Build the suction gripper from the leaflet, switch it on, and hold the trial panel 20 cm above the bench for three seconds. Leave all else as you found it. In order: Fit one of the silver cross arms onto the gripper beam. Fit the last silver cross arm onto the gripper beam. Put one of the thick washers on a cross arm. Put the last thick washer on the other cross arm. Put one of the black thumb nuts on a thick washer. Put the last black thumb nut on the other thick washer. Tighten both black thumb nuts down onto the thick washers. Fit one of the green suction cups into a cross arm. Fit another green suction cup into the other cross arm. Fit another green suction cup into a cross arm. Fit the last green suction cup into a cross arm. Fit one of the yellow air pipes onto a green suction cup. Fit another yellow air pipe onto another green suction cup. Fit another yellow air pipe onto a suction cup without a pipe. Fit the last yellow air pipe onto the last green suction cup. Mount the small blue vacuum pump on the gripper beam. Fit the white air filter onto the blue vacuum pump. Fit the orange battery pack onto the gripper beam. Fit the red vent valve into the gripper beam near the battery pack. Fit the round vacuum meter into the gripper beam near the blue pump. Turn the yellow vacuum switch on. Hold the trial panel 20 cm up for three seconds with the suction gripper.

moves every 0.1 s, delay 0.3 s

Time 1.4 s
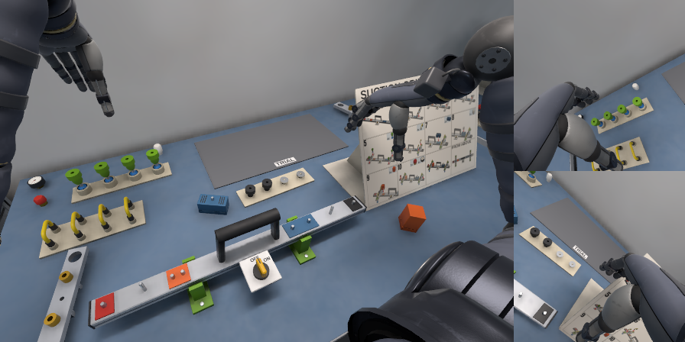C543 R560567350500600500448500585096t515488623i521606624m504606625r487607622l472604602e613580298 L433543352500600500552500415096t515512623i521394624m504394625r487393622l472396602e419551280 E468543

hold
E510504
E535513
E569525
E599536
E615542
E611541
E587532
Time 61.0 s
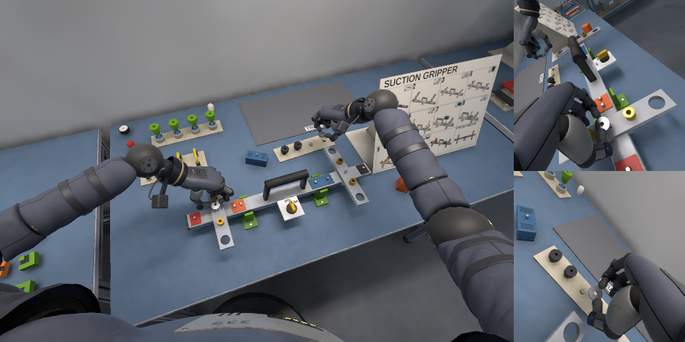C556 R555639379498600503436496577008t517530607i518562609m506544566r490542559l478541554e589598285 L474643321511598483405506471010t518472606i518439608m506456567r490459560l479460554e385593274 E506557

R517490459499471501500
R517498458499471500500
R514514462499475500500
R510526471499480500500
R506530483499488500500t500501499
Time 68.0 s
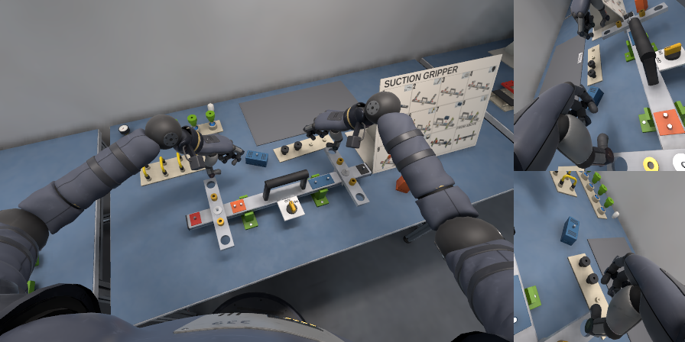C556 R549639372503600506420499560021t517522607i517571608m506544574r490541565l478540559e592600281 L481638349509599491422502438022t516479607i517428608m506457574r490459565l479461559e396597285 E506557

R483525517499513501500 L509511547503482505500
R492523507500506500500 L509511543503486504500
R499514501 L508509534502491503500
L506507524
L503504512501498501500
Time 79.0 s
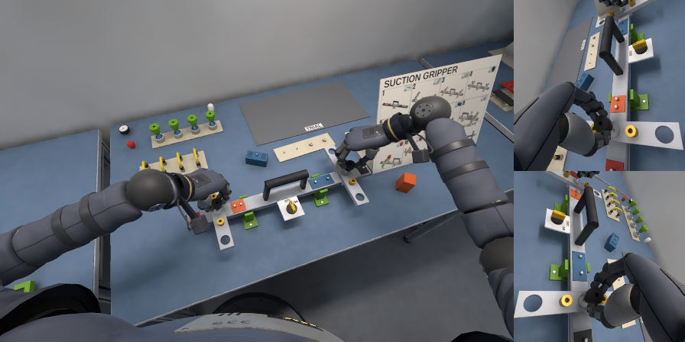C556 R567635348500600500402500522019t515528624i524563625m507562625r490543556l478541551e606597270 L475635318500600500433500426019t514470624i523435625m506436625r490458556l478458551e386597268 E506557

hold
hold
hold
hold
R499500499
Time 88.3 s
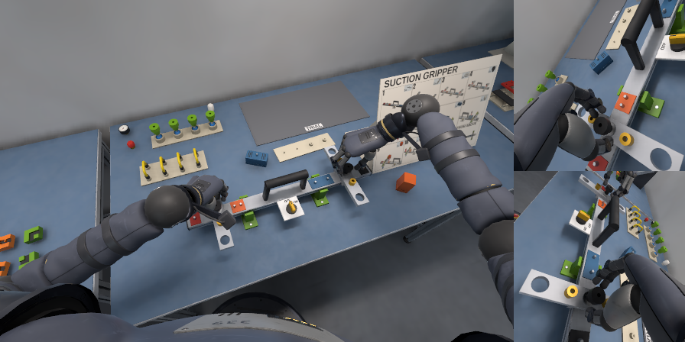C556 R567640348500600501402500483037t515521624i524572626m507573625r490540566l479539559e605593276 L475639319501600500478500402037t515479624i524427626m506427625r490460566l479461559e396609260 E506557

R499499500500485499500t501508498i499496499m499497499r500500499l500500499 L500500498500485501500t500499499i500506499
R499499500500496499500t501514496i499495498m499494497r500500497l501500498 L499500499500495501500t502493498i499504499m500503498
Rt501520493i498490497m499490496l501500497 Lt502485495i499508497m499507496r500500497l500500498
Rt501516495i499493498m500493497r500500497 L500500499t503476492i498510496m499510495
Rt501517495i499492498m500492497r500500497l501501497 Lt502482495i498508498m499508497r500500497l501500497
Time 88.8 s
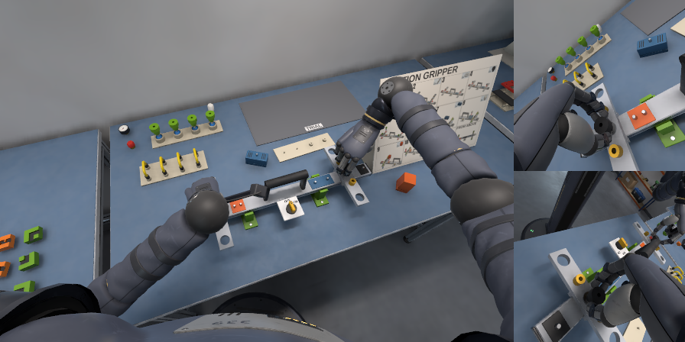C557 R567639348500600500428500431021t516529624i524565625m506566625r490540565l478539559e595586292 L474639319501600501536500407022t514473625i524437626m507435626r490460566l479461559e420622254 E506557

Lt502484495i499507498m500507497r500500497
Rt500516495r500500497l500500498 L499499500t502485496i499507498r500500497l501500498
Rt500513496i499494498m500493498r500501497l500500498 Lr500500497l500500498
Rl500500498
Rr500501498l500501498 Lr500499497l500500498
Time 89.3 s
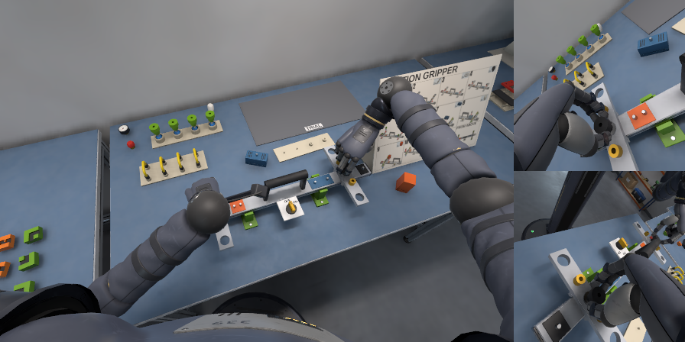C557 R567639348500600500428500431019t516530624i524563625m506565625r490540561l479540554e595586292 L474639319500600500537500407019t515471624i524438625m506436625r490460562l479461556e420622254 E506557

Rr500501498
L499499499500501500500r500499498l500499498
R499499500500510500500 L499500500500510500500
R499499500500522500500t499514496r499502499l500501499 L499500500500522500500
R499499499500538500500 L499500500500538500500t501483495i498508498r499499499l500499499e451478507
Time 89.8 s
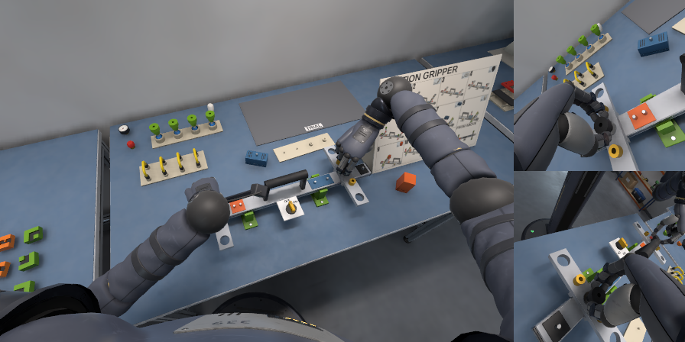C557 R567639348500600500428500431019t516530624i524563625m506565625r490541557l479540552e595586292 L474639319500600500536500407020t515471624i524438625m506436625r490460558l479460553e420622254 E506557

R500500500500551500500 L499500500500552500500t500481494i498509497m500508497
R500500500500557500500t501516495i499494498m500492497 L499499500500559500500t501479493i498510497m500509497r500499499l500499499
R500500500500559500500t502518494i499493498m499491496 L499499500500560499500t501478493r500498499
R500500501500557500500t503520494i499492498m499490496 L500500500499558499500m499510496
R500500501500554500500 L500500500499555499500t500479493
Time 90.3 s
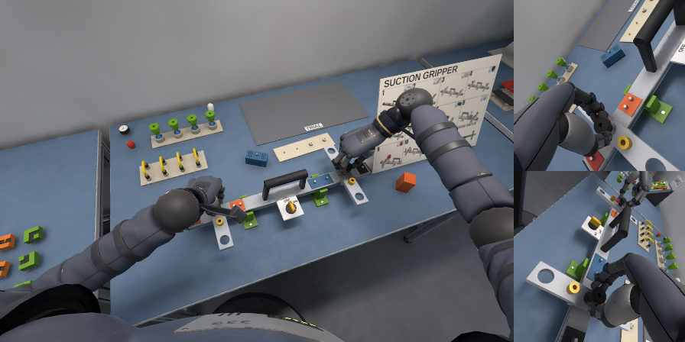C556 R567639348500600500401500486019t514530624i524563625m506565625r490543556l478541551e602592281 L474639319499600500474500403019t516471624i524438625m506436625r490459557l478459551e402613258 E506557

R500500501501551501500e496522465 L500500500500552499500
R500500501501550501500i498491497e485527470 L499500501500551499500
R500499501500551500500 L499500501499551499500
R501500501499554499500e472526487 L500501501499555499500
R501500501500557500500 L500501501499559500500
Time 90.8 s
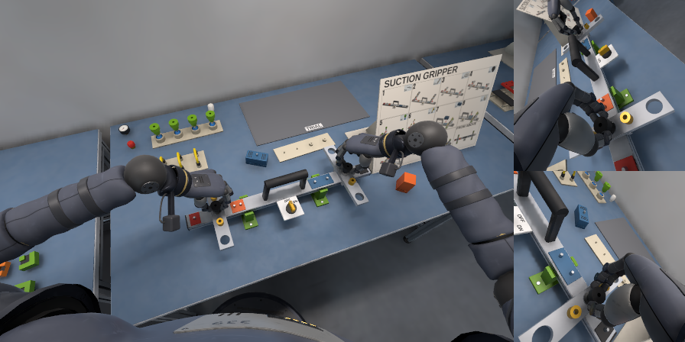C556 R567639348500600500435500576018t515531624i524563625m506565625r490543556l478541551e609602259 L474639318499600501404499471019t515471624i524438625m505436625r490457556l478458551e382590273 E506557

R502500501500560500500 L500501501499561500500
R502500501500560499500 L501501501499561500500
R502500500499560499500e445513522 L501501501500561500500
R501500500499557499500t500514496i499494498m500493497e452504528 L501500501500559500500t499485496i499508498m500507498
R501499500499546499500t500504499i500498499m500498499 L501500500499548501500t500496499i500502499m500502499e530487531
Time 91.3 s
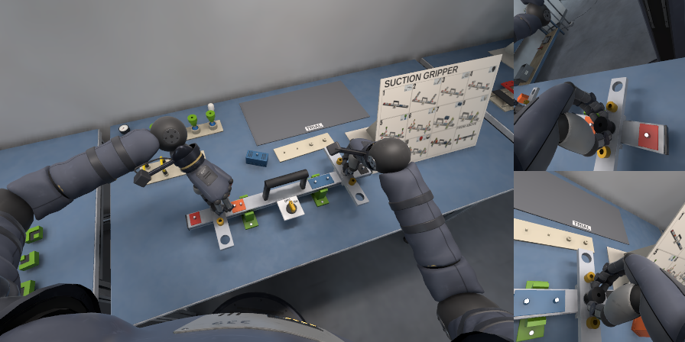C556 R567639348498600500531500595018t515530624i524563625m506565625r490543556l478541551e592616253 L474639319500600500426500568019t515470624i524438625m505436625r490457556l478458551e393589291 E506557

R501499499499530499500t500499500i500501500m500501500 L501500500500531501500t500501500i500499500m500499500e518481525
R500499499499504499500t500498500i500502500m500502500 L500500500500505501500t500502500i500498500m500498500
R500499500500478499500t500497500i500504500m500503500 L500500499500480501500t499503500i499497500m500497500e486496494
R500500500500457500500t500496500i500505500m500504500 L500500498500458500500t499504500i499495500m500496500
R500501500500445500500t500493500i500507500m500505500r500499502l500499501 L499499499500445500500t500507500i500491500m500493500r500501502l500500503
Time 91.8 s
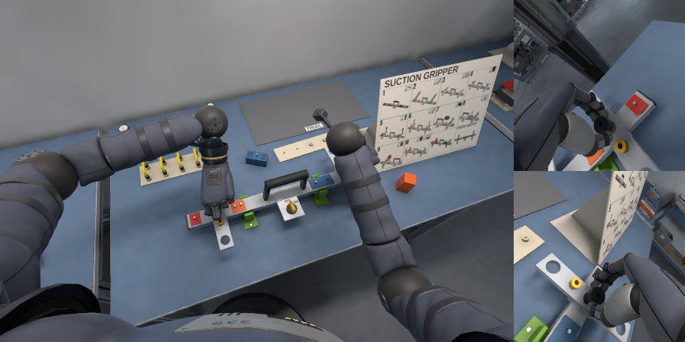C557 R567639348499600500589501545022t515528625i524564625m506566625r490543556l478541551e569619263 L474639319501600500497500600022t516472624i524436626m505435625r490457556l478458551e409584307 E506557

R500501500500440500500t500493499m500504500r500498506l501498505e560485477 L499500500500440500500t500505500i500493500m501495500r500502506l501502505
R499500499501439500500t500496500r500499504l500499504 L500500500500440500500r500501504l500501503e461500460
R500500499500441501500t500499500r501497504l501499506 L500500500500442499500r500501506l501502505
R500499500500443502500t500501500r501498504 L500500500501444499500r500501505
R500498501501445502500l501499504 L501499500501446499500i500501500r500502503e480507461
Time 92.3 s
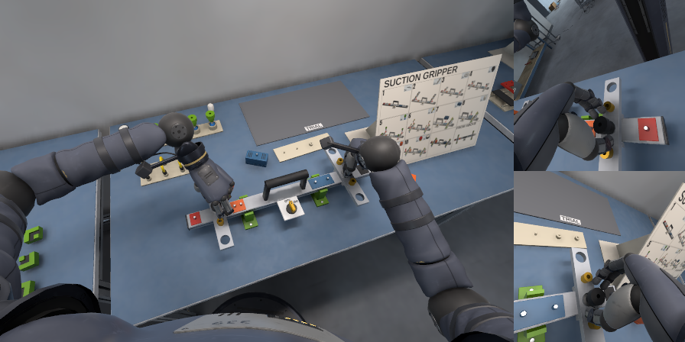C556 R567640349501600499524500597037t515520624i524572625m506572625r490541560l478540554e589616255 L474639319499600500422499563037t515479624i523427626m506427625r490459560l478460555e395584297 E506557

R500499500501446502500r500500502l500500502e520476517 L502499499500448499500r500500502l500500502e494527454
R500499500500447501500r499501501 L501500499500447500500r500500501l500500501e504537453
R500499500500447501500r499501501 L499501500501447501500
R500499500500446501500r500501501 L500500500501446500500e523540465
R499500500500443502500 L500500501501443500500
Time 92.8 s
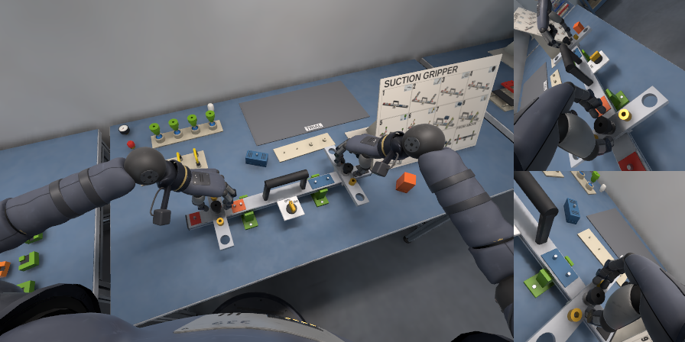C556 R567640348501600499430501571037t515520624i524572625m506573625r491539564l479539559e609602257 L474639318500600499405500468037t515479624i523427626m506427625r490460565l479461559e382588276 E506557

R498499500500440501500r500500501 L500500501501439501500
R499499500500439501500 L500499501501438501500
R500498500500443501500t500506500i500494500m500493500 L500499500500443501500t500493500i500508500m500507500
R500498500499455500500t500511500i500489500m500488500 L500500499500455501500t500488500i500512500m500512500
R499499500499474499500t500511500i500489500e487484520 L500500499500474502500t500494500i500503500m500506500
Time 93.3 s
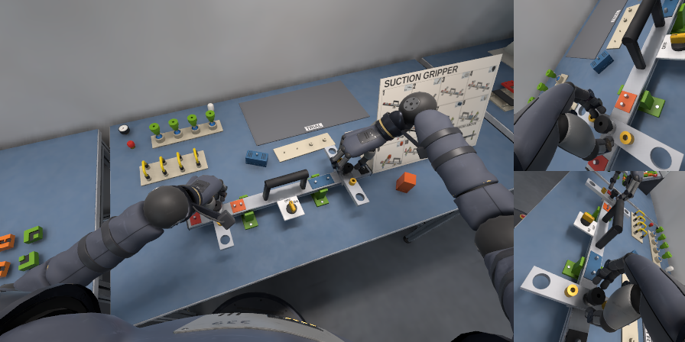C556 R567639348500600501403501476037t515520624i524572625m506573625r490540566l478539560e604593278 L474639319501600500479500402037t515479624i523428626m506427625r490460566l479461559e397610257 E506557

R499500500500501500500t500503499i499499499m500499499 L500500499500500502500t500493499i500504499m500503499r500500499l500500499
R500500500500526500500t500510497i499499499m500498498r500501498l500500498 L500500499500525501500t502486495i499507497m500505497r500500497l500500497e467487506
R500500500500545500500t501517494i498495497m500494496r500500497l501500497 L499500499500545500500t502484495i499509497l501500497
R499500499500556500500t502519494i499493498m500492496r500500497 L499499500500556500500t501485495m500506497r500500497l501499497
R499500499500560500500t502519495i499491498m500490497r500500497l501501497 L500499500500561500500t500484495i499509497m499507497r500500497l501499498
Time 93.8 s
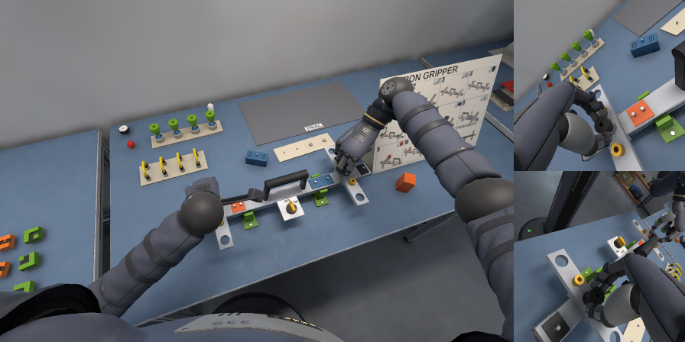C557 R567639348500600500422500438022t515527624i524564625m506565625r490540566l478539560e596585291 L474639319500600500522500403022t515472625i524435626m506435625r490460565l478461559e419622252 E506557

R500499500500559501500i499492498r500500497 L500499499500560499500t500482494i498510497m499508497l501499498
R500499500501556501500m499490497r500500497l500500498 L499499499499556499500r500500497l500500498
R499500500501554501500t503518494m499490496r500500497l500500498e504522459 L499499500499553499500l500500498
R499500500500552500500e490528465 L499499501500552499500i499511497r500499497l500500498
R500500499500551500500r500501497l500501498 L499500500500551499500
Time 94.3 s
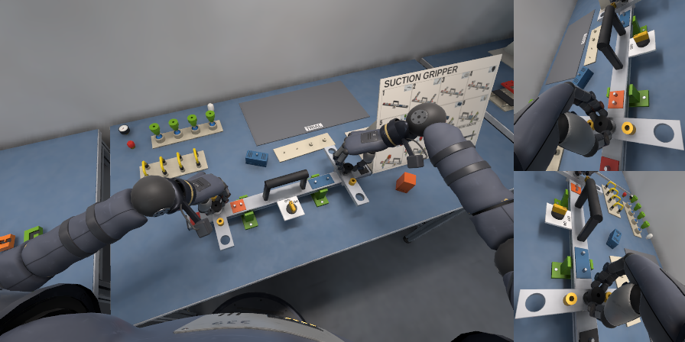C556 R567639348500600499406500534019t515530624i524563625m507564625r490540561l479540555e610594270 L474639318499600500429499430019t516470624i524435625m505436624r490460561l479460555e389602262 E506557

R499501499500553500500e479525480 L499500500499553499500l500499498
R499501500500557500500 L500500500499558499500r500499499
R500501500500560499500r500501499l500501499 L501500500499561500500
R500501500500561499500 L500500499500561500500
R500500501499561499500 L500500499500561500500r499499499l500499500
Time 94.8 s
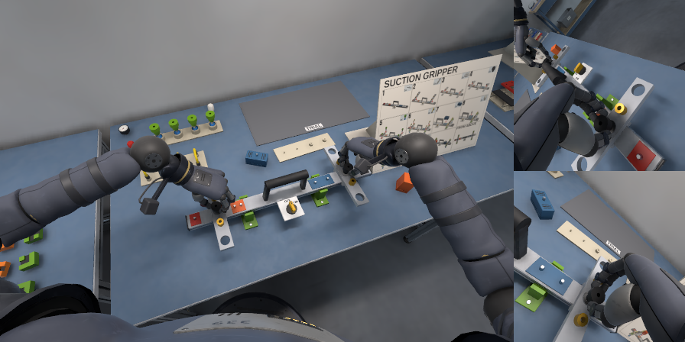C556 R567639348499600500475500597019t515530624i524563625m506564625r490541557l478541552e606606253 L474640319499600500402499519019t515469623i524436625m505436624r490459557l479459552e385589280 E506557

R500500501499561499500r499501499l500500499e443512527 L500500500499561500500t501484495i498509497
R500500500499553499500t500509498i499497499m500496499r500501500 L500499500499553501500t501492498i499504499m500504499e534492532
R500500500499541499500t500501500i500501500m500501500r500499500l500500501e466498525 L500499500500540501500t501500500i500499500m500499500r501501501l500501500e522482529
R500500500499518499500t500499500i500502500m500502500r500499501l500500501 L500499499500517501500t501501500i500498500m500498500e506482517
R500500500499491499500t500498500i500503500m500503500 L499499499500491500500t500502500i500497500m500497500
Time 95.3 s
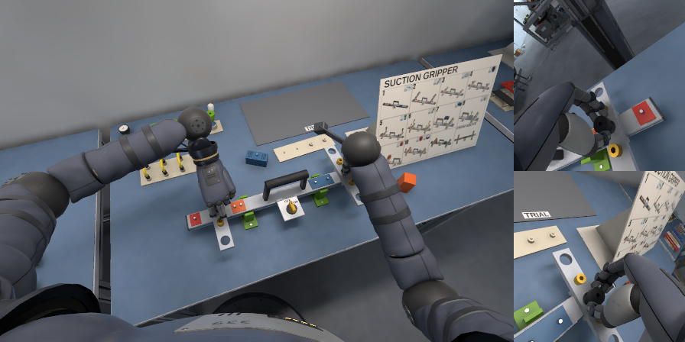C557 R567639348499600501575500567019t516529624i524563624m506564625r490542556l478542551e579619258 L474640319501600500473500596019t514470624i524437625m505436624r490458556l478458551e404590300 E506557

R500500499499467499500t501497499i500504500m500504500 L500500499500467500500t500503500i500496500m500496500
R500500499500451500500t500495499i500506500m500507500r500500502l501499502 L501500499500450500500t500506500i500493500m500494500r500501502l501500501
R500500499500442500500t499494500i500505501r500499504l501498503e557488475 L501499500500441500500t500506500m501495500l501501503
R500500499500439500500t499496501i500504501r500499503l500499502 L500499500501439500500r499501505
R499500499500439501500t500499501r500499506l501498503 L500500500501439499500l500501506
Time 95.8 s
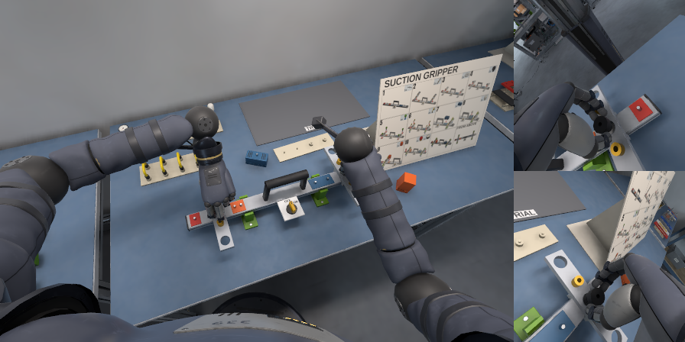C557 R567639348500600500571500571028t516525624i524567624m506568625r490541557l478541552e576618261 L474639318500600500467500594027t515474624i524432625m505431625r491459557l478459551e405585304 E506557

R499500499500440501500i500501500l501498503 L500500500501440499500
R500499500501442501500t500501500r500501503 L501499500500443499500r500500502e475504460
R500499500500445502500r500500502l500500502 L502499500501446498500r500500502l500500502e489522454
R500499500500446502500e519471524 L501499500501447499500r500500502e502536449
R500499500501447501500r500500501e514468531 L500499501501446500500r500500502
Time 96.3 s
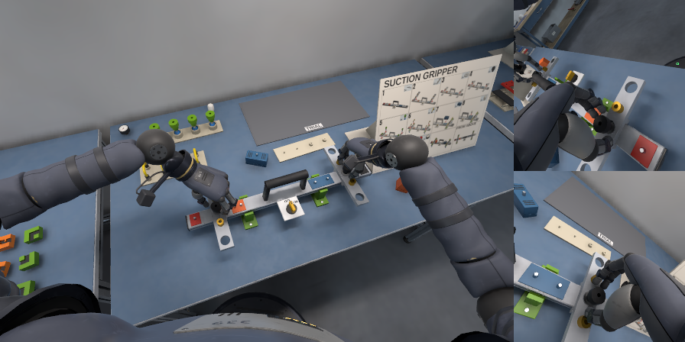C556 R567640348501600499470501595037t515521625i524572625m506573625r490540565l479538557e604608253 L474640319499600500401499514037t514479624i524427625m506427625r490460563l478461558e386584286 E506557

R501499500500447501500l500501501 L500499501501445500500e520537462
R502499501500444501500 L500499502501444500500
R500500501500440501500 L500500502501441500500
R499500501500439501500 L500499501501438500500
R499499501499440501500t500504500i500497500m500497500 L500498500501439501500t500498500i500503500m500502500
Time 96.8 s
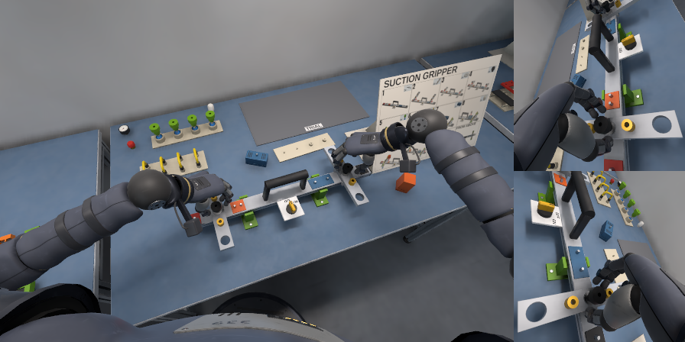C556 R567640348501600500404501529037t515521624i524572625m506573625r490540566l478539559e613593267 L474640318500600499433499426037t515479624i524427625m506427625r490460565l478461559e387600264 E506557

R499498501499450500500t500512500i500488500m500489500 L500499500501449501500t500490500i500511500m500511500
R499498500500463500500m500489500 L500499500501462501500t500489500i500511500
R500498499500479500500t500503499i500498500m500499500 L500500499501479501500t500496500i499501500m500504500
R500499500499492500500t500509497i499499499m500500499r500500498l501500499 L500499500501492501500t502497499i499499499m500498499
Rt501518494i499495497m500496497r500500497l501500497 Lt503489497i499504498m500502498r500499498l501500498
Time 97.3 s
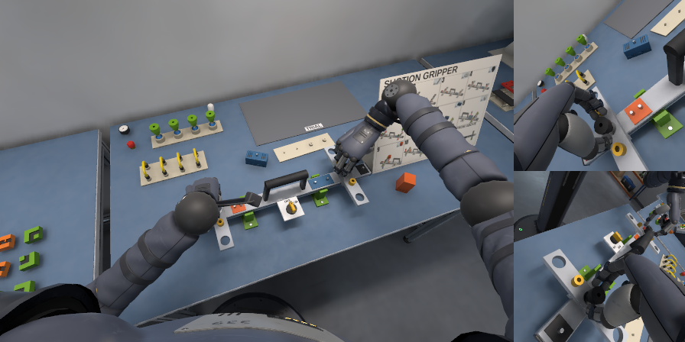C557 R567640348500600500424500435023t515527625i524565626m506566625r490540566l478539559e598585290 L474640319501600500526500403025t514474624i524434625m506434625r490460566l478461559e417622251 E506557

R499499500t502521494i499492497m500492497r500500497 Lt503482494i499509497m500507497r500500497
Rt501519494i499492497r500500497l501500497 Li499508498r500500497l501500497
Rt501520493i499490497m499491497r500500497 Lt503482495i499510498m500508498r500500497
R499499499500501500500r500500497l500500498 L500499500500501500500r500500497l501500498
R499499499500511500500r500500497l500500498 L500500500500511500500t504482494m500508497r500500497l500500498
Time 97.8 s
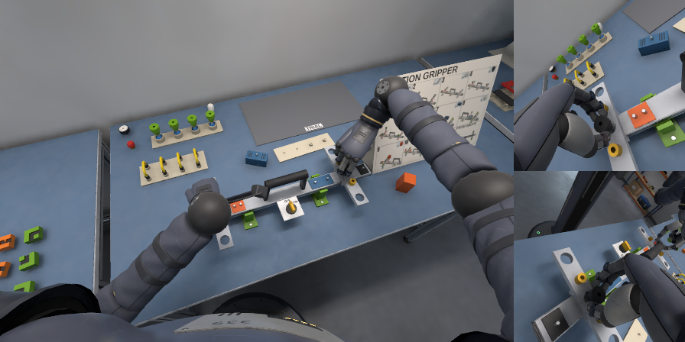C557 R567640348500600500433499426020t516530624i524565625m506565624r490540563l479539556e594583294 L474640318500600500537501407020t513470623i524436624m506436624r490460563l479461557e424624250 E506557

R498499499500523500500m500492497l500500498 L500500500500524499500t504481494i498510497r500500497l500500498
R498499499501539500500t502520494r500501497l500501498e526512473 L500500500500540499500e447480508
R499499500501552500500 L500501500500553500500r500499498l500499498
R499499500500559501500 L500501500500559500500
R499499501500560501500i498492498r499501499l500501499 L501501500499560500500
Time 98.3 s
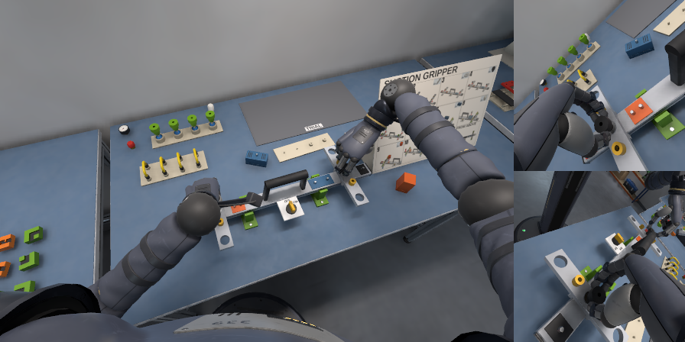C556 R567640348500600500417500444019t515529624i524563625m506564624r491540559l479539553e597585291 L474640319500600500514500401019t514471624i524436625m506437624r490460559l479460554e418622250 E506557

R500499500500557501500 L500501500499557499500r500499499l500499498
R499499500501553501500e513516458 L500501499499554499500
R499499500501551501500t503520493r500502499l500501499e493531461 L500501499499552499500
R500499500501552500500e480536467 L499501500499552499500m499506498r499499499e498481532
R501500500500554500500 L499501500499553499500
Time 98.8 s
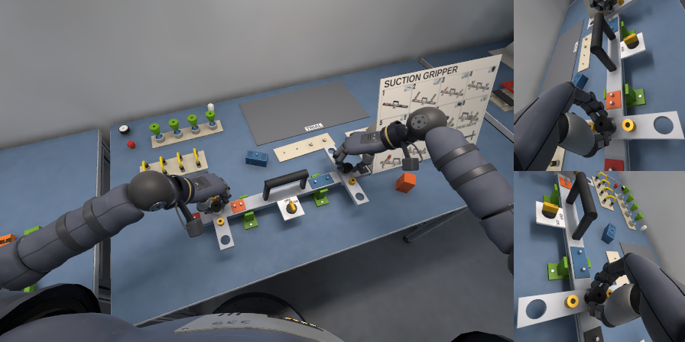C556 R567640348500600499410501543019t515530624i524564625m506565625r490541557l478541551e613592268 L474640319499600500421500439019t515471624i523436625m506437624r490459557l478459551e387600264 E506557

R500500500500556500500e471529483 L499501500499557500500
R501500500500558499500 L500501499499560500500
R501500501500560499500 L500501499499561500500t501482494i499512496r500499500
R501499501500560499500 L499501499500561500500
R501499500500560499500 L500501499500561501500
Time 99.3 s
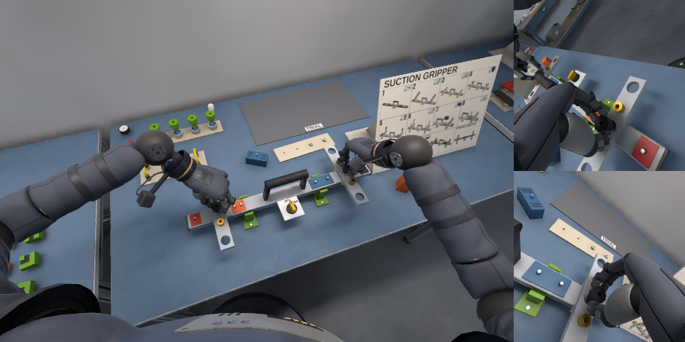C556 R567640348499600500485500599019t515531624i524564625m506565625r490543556l478542550e604608253 L474640319500600500406500533019t515470624i523435625m505437624r490458556l478459551e388591282 E506557

R501499500499555499500t501512497i499494498m500495498e453507527 L500500500500556501500t502489497i499506498m500504498e535490537
R501499500499544499500t500502500i500499500m500499500 L500500500500544501500t501498500i499501500m500501500e523478533
R501499500499525499500t500499500i500501500m500501500 L499500500500525501500t501501500i500498500m500499500e510477523
R501499499500498499500t500499499i500503500m500503500 L499501499500498500500t501502500i500497500m500498500
R500500499500474499500t500498499i500504500m500504500 L499501499500474500500t501503500i500496500m500496500
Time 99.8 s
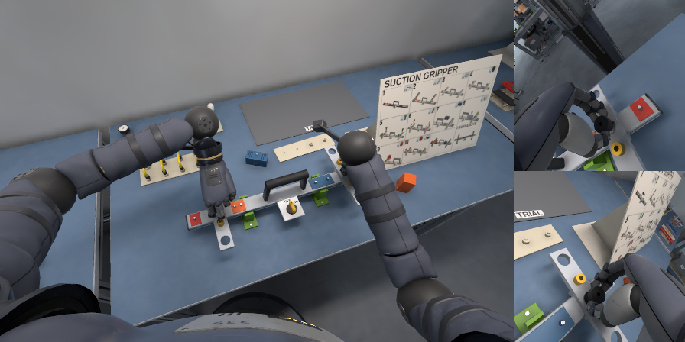C557 R567640348499600501578500563020t516529624i524564625m506565625r490543556l478542550e577619259 L474639318500600500484500599020t514470624i524436625m505437624r490457556l478459551e407590302 E506557

R499500500500455500500t500495499i500507500m500507500r500499501l500499501e544495479 L500500499500454500500t501506500i500494500m500493500r500501501l500501501
R499500500500443500500t499494500m500505500r500499502l501497503 L500499499500443500500t501506500r500501502l501503503
R500500499500438500500r500498506l500499504 L500499499500439499500m501496501r500503504l501502505
R500500498500439501500r500499504l501498504 L501500500501439499500r500501506
R499499499500441501500r500499507l501499505 L501500501501441499500r500500504
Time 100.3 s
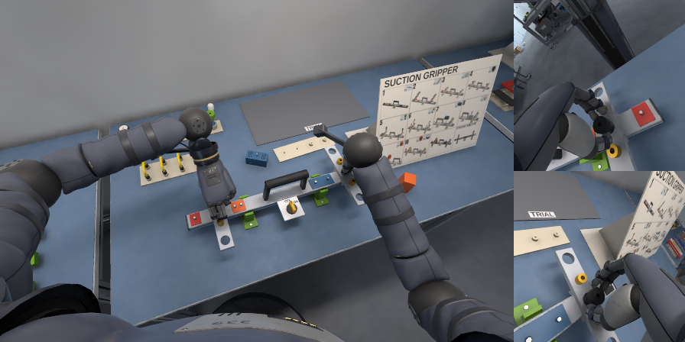C557 R568640348500600500554500584032t516524624i524570625m506571625r490543556l478541551e582618258 L474640318499600500453500588032t514476624i524430625m505430624r490458557l478459551e403585303 E506557

R499499500500443502500r500499505 L501499501501443499500i500499500r500500502l500499503e472497463
R500499500500445502500r500499503l500500503 L501499500501446499500r500500502e483512458
R500499501501447502500t500501500r500500501e520471523 L502499500501447499500r500500502l500500502e497531451
R500499500501447502500r500500501l500500501e514468531 L500499500501446499500r500500502l500500502e506537452
R500498500500447501500 L499498501501446499500r500500502
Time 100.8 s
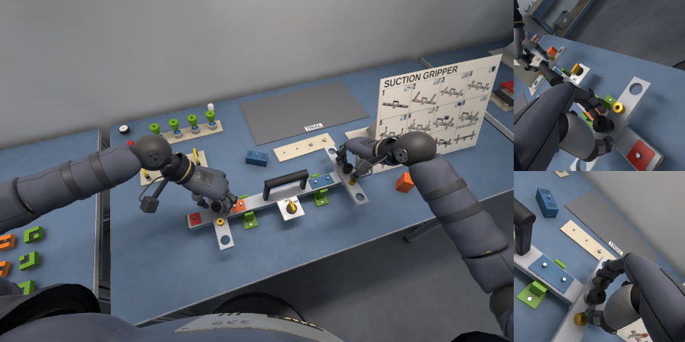C556 R567640348501600499452501588037t515520624i524572625m506573625r490540565l479539558e608605255 L474640318499600500400499502037t515479624i524427625m506428625r490459563l479460557e384584284 E506557

R500499500500445501500 L500497502501445500500l501500501
R498500501500442502500 L500498502501441500500e544550466
R499499501500440501500 L500498502502439500500
R499498500500439501500 L500498501502438500500
R499498500500445501500t500507500i500492500m500493500 L500498500501444501500t500493500i500507500m500508500
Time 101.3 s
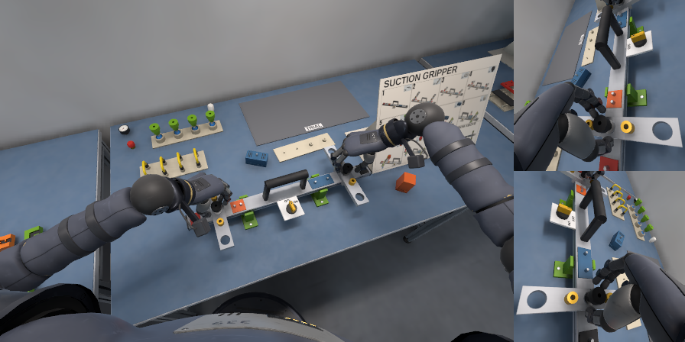C556 R567640348501600500400501509036t515521624i524572625m506573625r490540566l479539559e611592271 L474640318500600499443499418037t515479624i524427625m506428625r490459566l479460560e388601263 E506557

R499499500499457500500t500511500i500489500m500489500 L499499500500456501500t500489500i500511500m500512500e555522494
Rt500511500i500490500m500489500 Lt500489500i500511500m500507500
R499500500500506500500t500503499i499500499m500501499r500500499 L499499501501506501500t500498501i500504501m500505500
R499500499500530500500t500510496i499498498m500500498r500500497l500501498 L499500501501530500500t501497499i499500500m500503499
R499501499500548500500t502518494i498494497m500496497l501500497e530515467 L499500500500548500500t501488496i499503498m500506497r500500498l500500498
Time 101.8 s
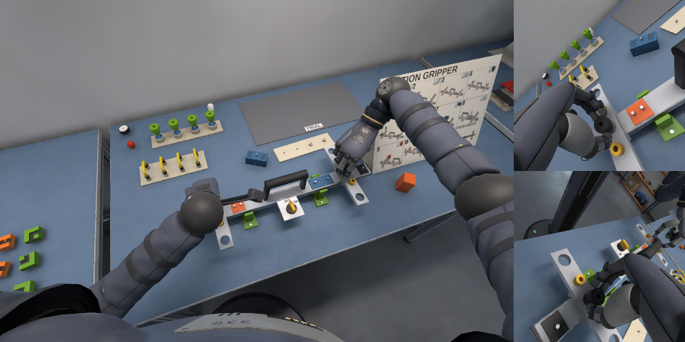C556 R567640348500600500433500426022t515527625i524564625m506565625r490540566l479539559e595584293 L474640318500600499531499405023t515473624i524435625m506436626r490459566l479461560e420622251 E506557

R499500500500558500500t503519494r500500497l501501497 L500500500500557500500t501480494i499508497m500508497r500500497
R499499499500561501500t503519494i499492498m500493498r500500497l501501498 L500499500500561499500t501478493i499510497m499508497r500500497l500500497
R499499499501559501500r500500497l500500498 L500498499500559498500m499509497r500500497
R499500500501556501500t504518495r500500497l500500498 L500499499500556498500i498511497r500500497l501499498
R499500500501553501500r500500497l500500498e508520460 L500499499499553498500t500480493r500500497l501499498
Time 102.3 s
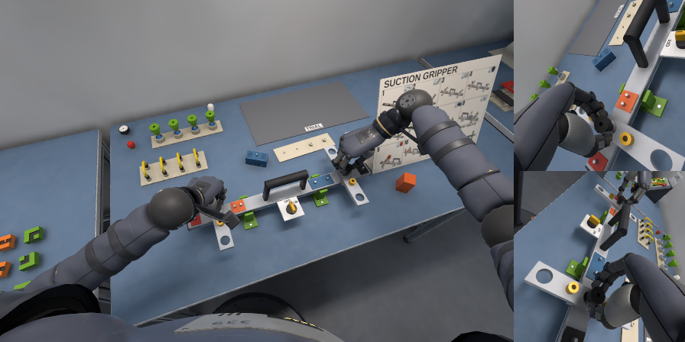C556 R567640348501600500401501489020t514529623i523564624m506564623r490540563l479540556e605589281 L474640319498600500461499408019t516472624i524437625m506438625r490459564l479460558e401613255 E506557

R499499499501552501500i498491498l500501498e487536463 L499499499499552499500r500500497l500499498
R499500499500553501500r500501498l500501498e477538468 L499499499499553499500
R499500499500556500500 L499499499499555499500t501481494r500499497l500500498
R499500500500557499500e467529487 L500499500499557499500
R499501500500559499500i499490497r499501499l500501499 L500499500499559499500m500510496l500499498
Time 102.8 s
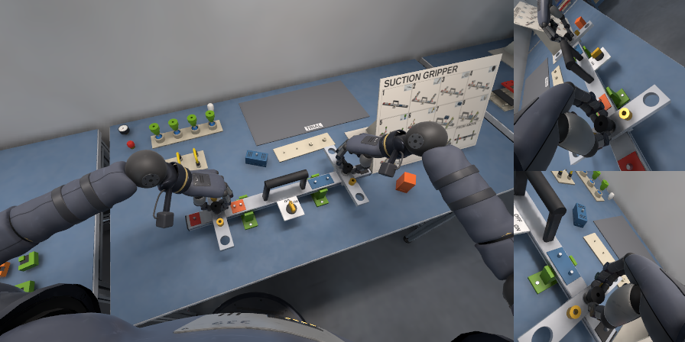C557 R567640348500600500437500578019t514530624i524564625m506564624r490540558l479540553e611599258 L474640319499600500401499483019t515470624i524436626m506438625r490459559l479459554e383591273 E506557

R500501501500560499500 L500499499499560499500
R500501501500561499500 L499499499500560500500t501481494r499499499l500499498
R499501500500561499500t502515495i499492497m499495498r500501499e444513523 L499499500500560500500t501486496i499508497m500507497l500500499
R499501500500551499500t501507498i499497499m500498499 L499499500500551501500t501494499i500503499m500503499r500499500e530485535
R500501500499537499500t500499500i500501500m500501500r500499500 L500499500500537501500t501500500i500499500m500499500r501501501l500500501e518475531
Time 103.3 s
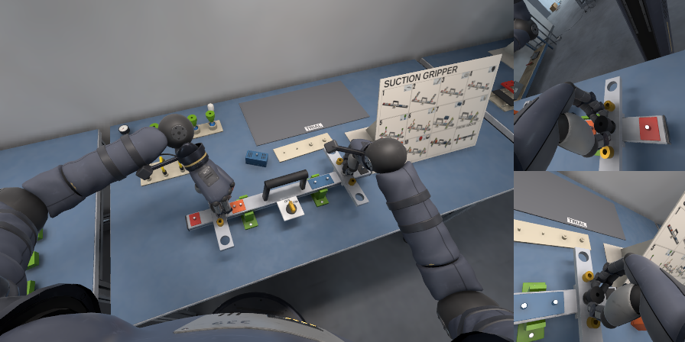C556 R567640348499600500537500593019t515529624i524564625m506563624r490542557l478542551e592615253 L474640319501600500438500578019t514471624i524437625m506438625r490458557l478458552e397591293 E506557

R500501500499512499500t501499500i500503500m501502500r500499501 L499499500500511501500t500501500i500498500m500498500
R500501500499487499500t501498500i500504500m500504500e515498494 L499499500500486500500t500502500i500497500m500497500e489493497
R500500499500464499500t501497500i500505500m500505500 L500500499500463500500t500503500i500496500m500496500
R500499499500448500500t501495500i500506501m500506501r500500503l500499503 L501500499500447500500t501508500i500493500m500490500r500501502l500500501
R500499499500440500500m500505501r500499504 L500500499500440500500t501506500m501492500l501503503
